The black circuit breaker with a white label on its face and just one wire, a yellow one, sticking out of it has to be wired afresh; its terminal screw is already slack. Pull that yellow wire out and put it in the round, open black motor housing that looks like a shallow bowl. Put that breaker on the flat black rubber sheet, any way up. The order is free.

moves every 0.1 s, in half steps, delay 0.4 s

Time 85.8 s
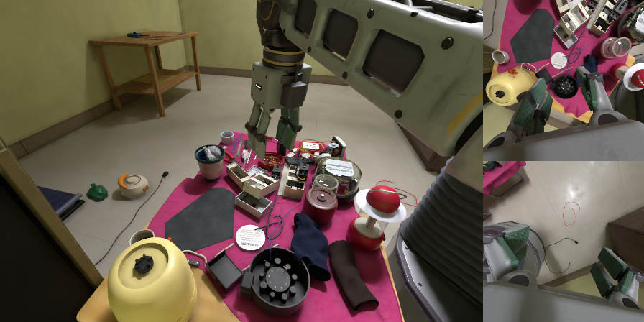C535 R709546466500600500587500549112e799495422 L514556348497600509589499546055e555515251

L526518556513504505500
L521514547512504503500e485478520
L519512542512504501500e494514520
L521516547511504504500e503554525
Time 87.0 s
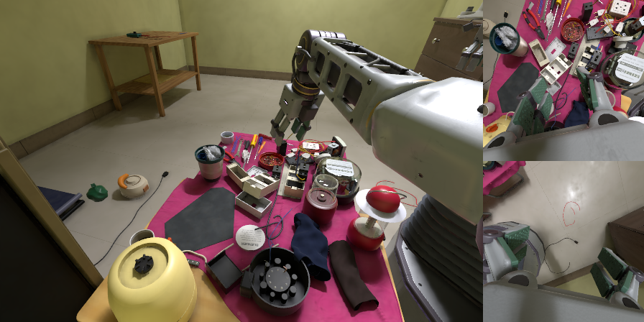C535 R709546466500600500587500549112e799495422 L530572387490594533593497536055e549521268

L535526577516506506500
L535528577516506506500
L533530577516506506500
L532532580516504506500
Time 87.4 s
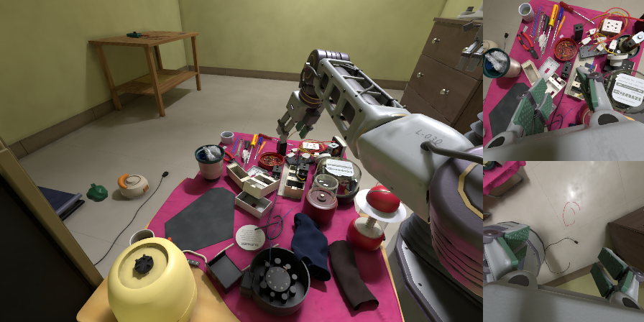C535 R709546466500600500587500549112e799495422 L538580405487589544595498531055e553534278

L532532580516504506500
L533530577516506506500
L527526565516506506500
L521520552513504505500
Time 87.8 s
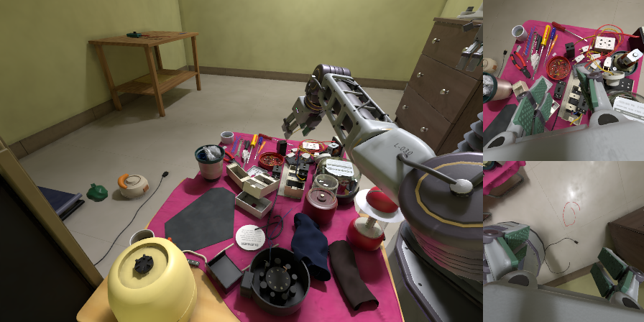C535 R709546466500600500587500549112e799495422 L544586420487584553596498527055e558544289

L514514535508502503500
L511510524505502502500
L503504512
hold
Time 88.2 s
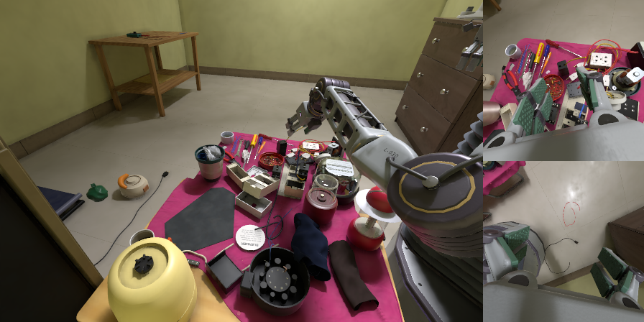C535 R709546466500600500587500549112e799495422 L551593437486577563597500523055e564551300

R499496498
hold
hold
hold
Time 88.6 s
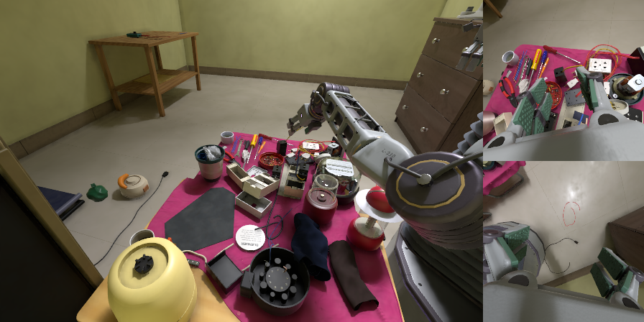C535 R709546466500600500587500549112e799495422 L553596442485574565598500522055e567553304

L500496496
L500494496
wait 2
L500498500501504502472
L498500501502508505500
L496502502503514507500
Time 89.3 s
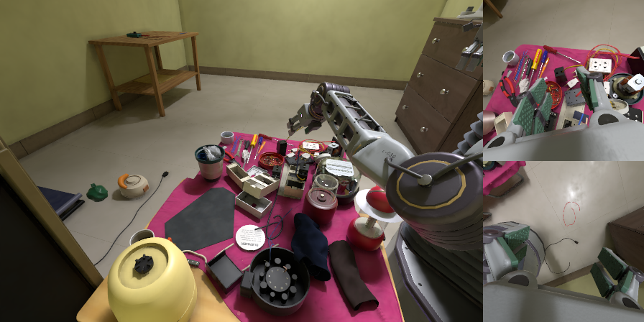C535 R709546466500600500587500549112e799495422 L553595442485574565598500522055e567553303

L495504504504520509500
L494504507506526513500
L494506507505530515500
L494508507505532515500
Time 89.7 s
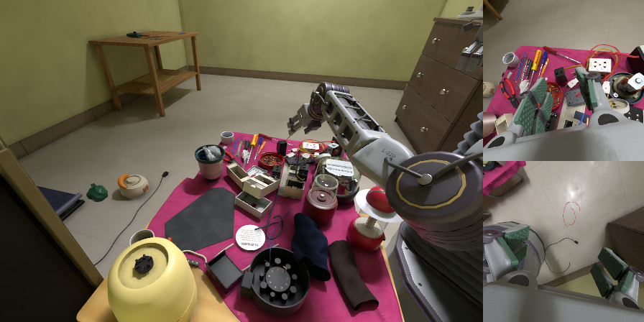C535 R709546466500600500587500549112e799495422 L553595442486574566598502519046e566553303

L493506508507532515500
L493506508507532515500
L494506507505532515500
L493504508505532515500
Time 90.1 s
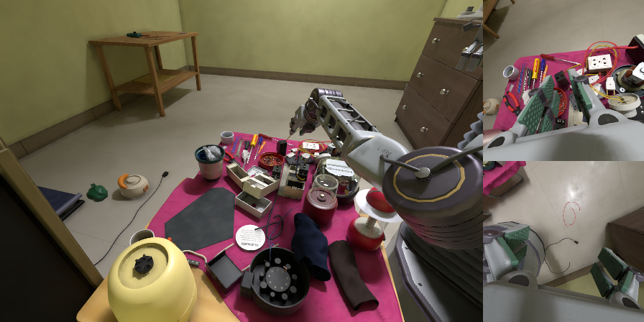C535 R709546466500600500587500549112e799495422 L552597443492571570599510501027e563550302

L494504507507532515500
L492506506507532515500
L492506506507532516500
L492506506506532517500
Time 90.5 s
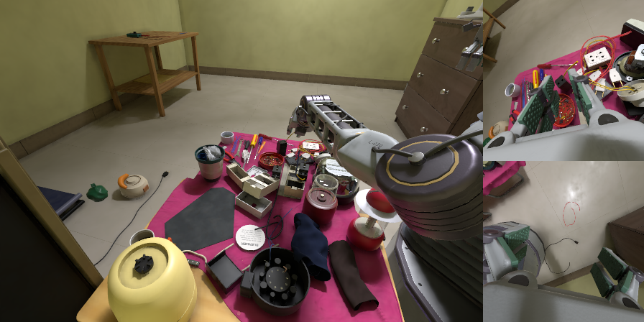C535 R709546466500600500587500549112e799495422 L550599445501568574595521479027e559546303

L494506507505532515500
L494506507505532515500
L494508507505534515500
L492508506506532517500
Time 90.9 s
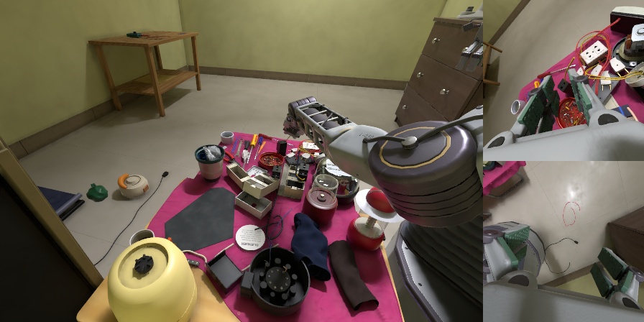C535 R709546466500600500587500549112e799495422 L549601447511565575585533459027e557543306

L494506507507532515500
L496506506506528513500
L496504506505524511500
L495504502502516510500
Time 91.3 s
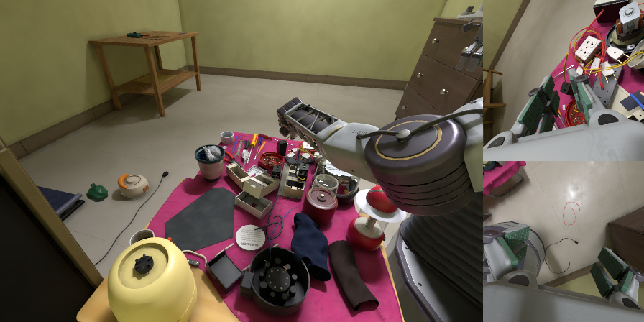C535 R709546466500600500587500549112e799495422 L547603449521564574569543442027e558543311

L496502502501512508500
hold
hold
hold
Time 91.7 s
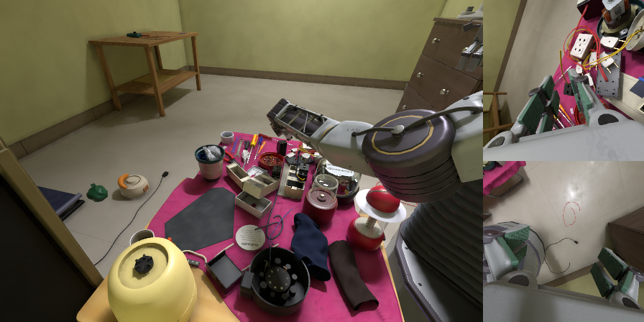C535 R709546466500600500587500549112e799495422 L546605450530563571553551433027e560544317

hold
L503500501
L503502503
L502504505
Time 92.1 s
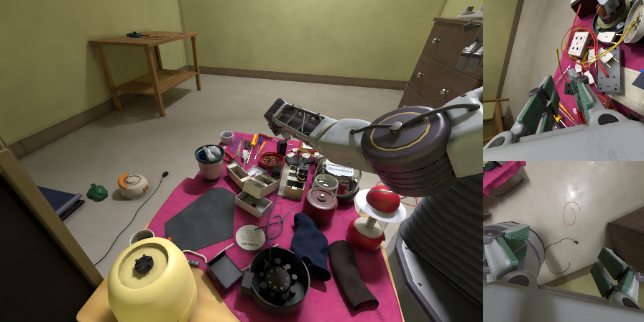C535 R709546466500600500587500549112e799495422 L546606451532564570546554429027e561543319

L503506507
L505510511
L506512513
L508512514
L509512516
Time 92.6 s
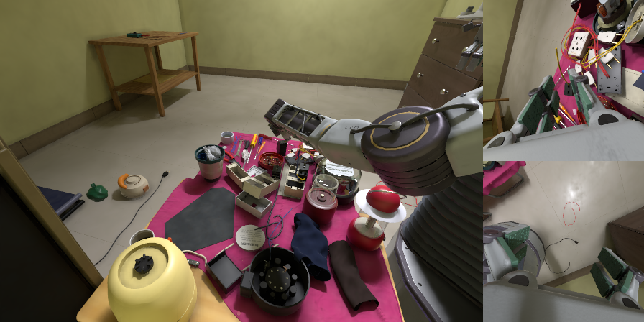C535 R709546466500600500587500549112e799495422 L546607452532564570546554429027e561544320

L507510515
L505506511
L503504507
L504502505
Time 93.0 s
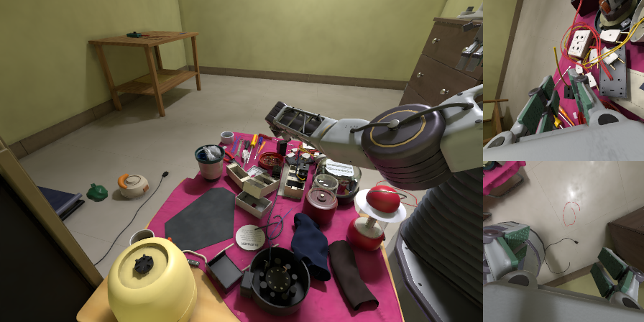C535 R709546466500600500587500549112e799495422 L547609454532564570546554429027e564544324

L501500502
hold
hold
L501496497500500500472
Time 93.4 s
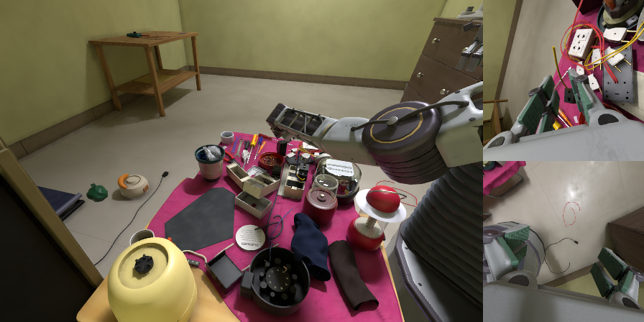C535 R709546466500600500587500549112e799495422 L548612457532564570546554429027e566545327

hold
hold
hold
hold
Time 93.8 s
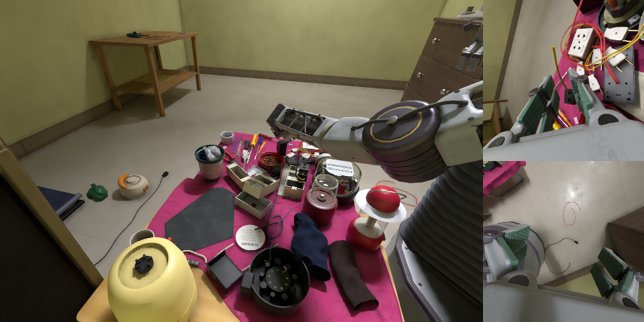C535 R709546466500600500587500549112e799495422 L549612458532564570546554429027e566545328

hold
hold
hold
L500496500
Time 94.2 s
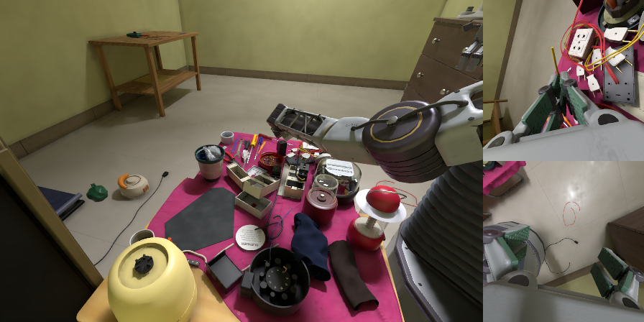C535 R709546466500600500587500549112e799495422 L549612458532564570546554429002e566545328

L502494499
L502492499
L501490497
L501490497
L501492497
L504492498
L502492499
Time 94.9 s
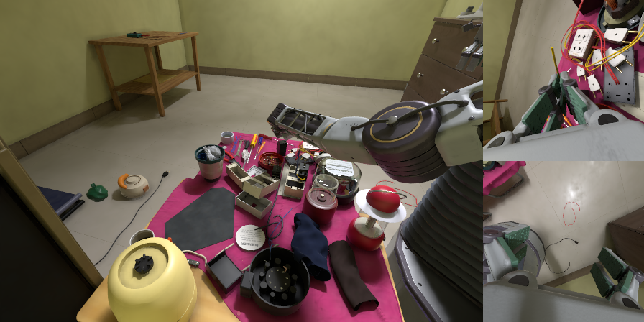C535 R709546466500600500587500549112e799495422 L549612458532564570546554429002e566545328

L502494499
hold
hold
L501494497
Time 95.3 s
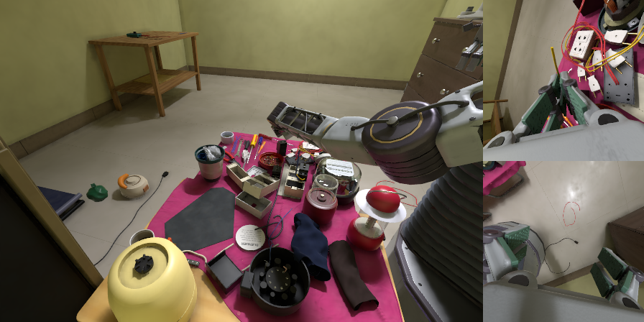C535 R709546466500600500587500549112e799495422 L549610457532564570546554429002e565545327

L501492497
L503490497
L504488498
L504484498
L503480497
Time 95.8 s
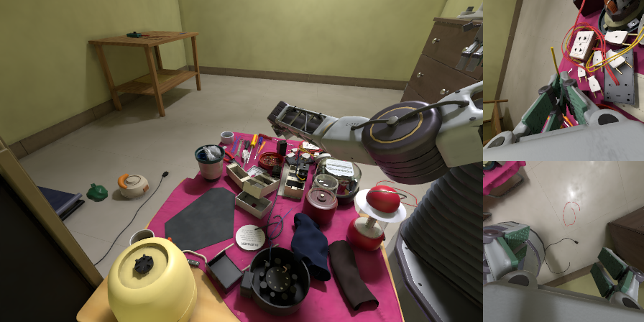C535 R709546466500600500587500549112e799495422 L549610457532564570546554429002e565545327

L505476496
L506474495e488492492
L505476498e489492494
L503480497e492494497
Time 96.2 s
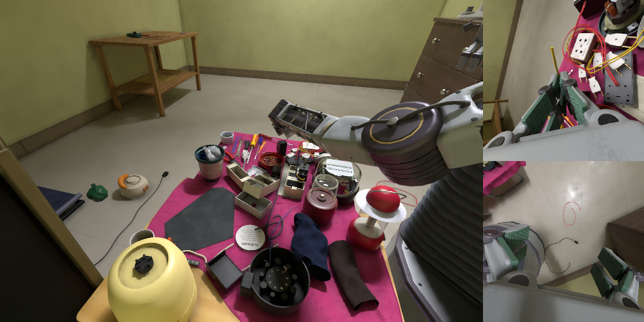C535 R709546466500600500587500549112e799495422 L550608457532564570546554429002e564544325

L504488498
L502492499
hold
hold
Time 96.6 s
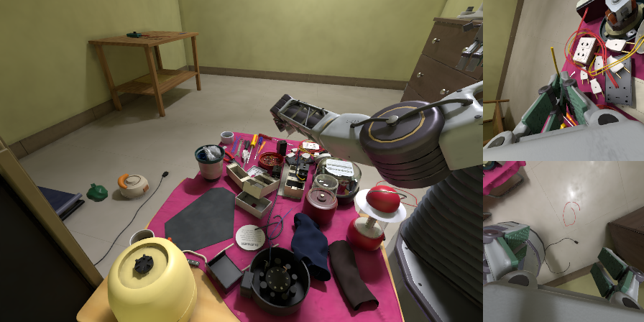C535 R709546466500600500587500549112e799495422 L551604457532564570546554430002e562543323

L498486490498498501500
L496474482496496502500
L494462472493494503500
L496454462488490503500
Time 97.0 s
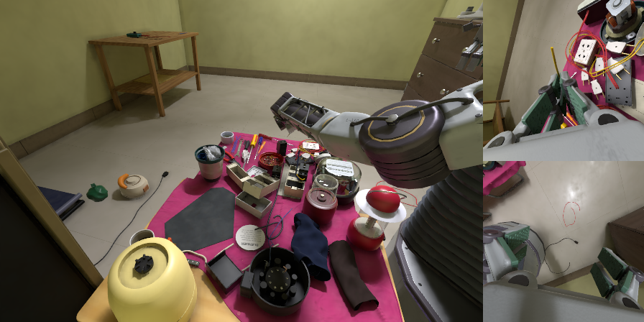C535 R709546466500600500587500549112e799495422 L551603457532564570546554429002e561543322

L491444451486488504500
L486440440485486505500
L484448435483486506500
L483458433483484506500
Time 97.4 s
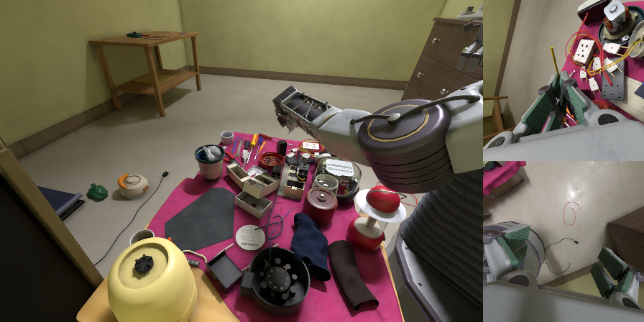C535 R709546466500600500587500549112e799495422 L550597452528567568548552429002e558541318

L484472430481484506500
L483484429479482507500
L482494422477480508500
L481498419477480508500
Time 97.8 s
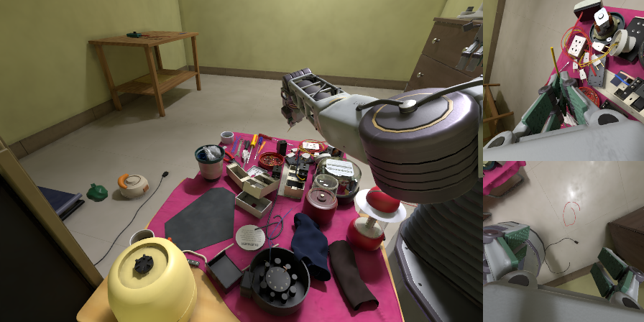C535 R709546466500600500587500549112e799495422 L547586440518576563553546429002e550533306

L479498415477480508500
L477496411475478507500
L478498409475478507500
L479498406475478509500
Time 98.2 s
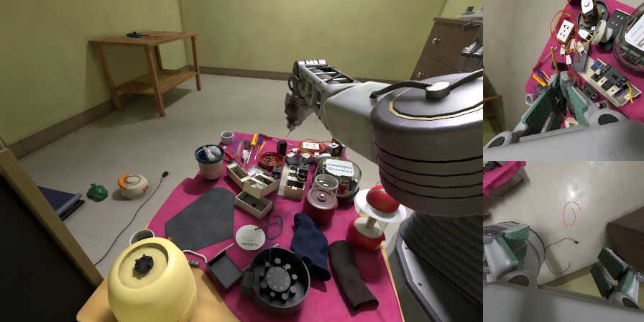C535 R709546466500600500587500549112e799495422 L544584425505585553561539431002e546526295

L479498404475480509500
L477498405476480506500
L475498406475478507500
L476496408475478509500
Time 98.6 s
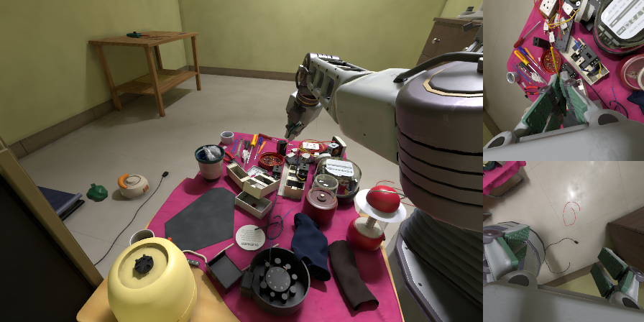C535 R709546466500600500587500549112e799495422 L539584406493592538569532435002e544519286

L477494411475478509500
L479496411477478508500
L482500412477480508500
L483504413477482508500
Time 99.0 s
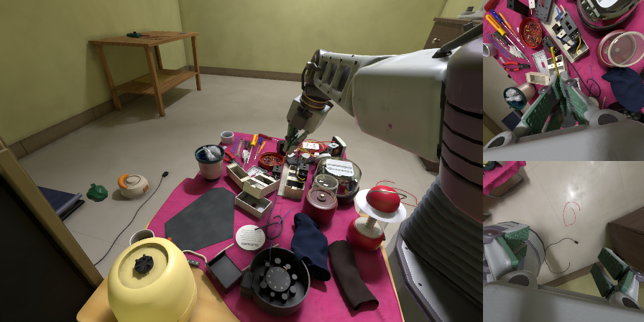C535 R709546466500600500587500549112e799495422 L535584389484596523576527441002e543511277

L483508418478482505500
L483516418480482505500
L483522420481484506500
L485528423482484508500
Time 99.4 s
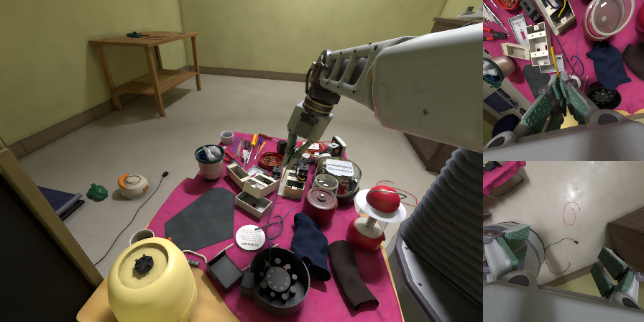C535 R709546466500600500587500549112e799495422 L531583369475597502583523450002e543505270

L485530423483484506500
L486534421483484506500
L487536423484484507500
L488542426482482508500
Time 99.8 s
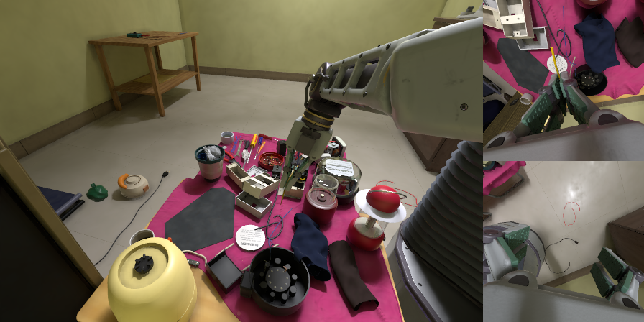C535 R709546466500600500587500549112e799495422 L527587352471595486588520457002e544500265

L488544426481482506500
L490546430483484506500
L493542435485486507500
L493534446487490506500
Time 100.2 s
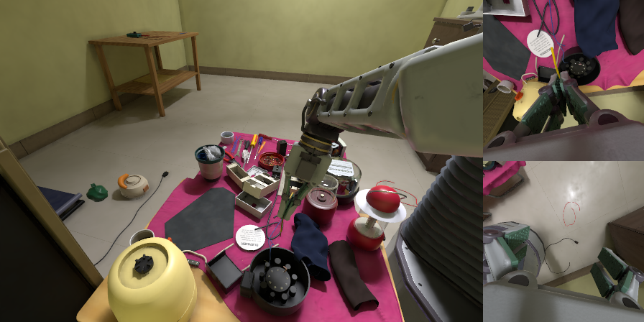C535 R709546466500600500587500549112e799495422 L524596336469591471592520466002e544498263

L495524460491492504500
L498516472493494503500
L500506485
hold
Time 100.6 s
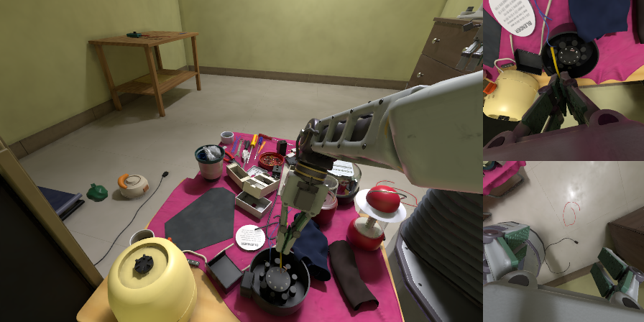C535 R708546466500600500587500549112e799495422 L522605322470585457594521474002e545500263

hold
hold
hold
hold
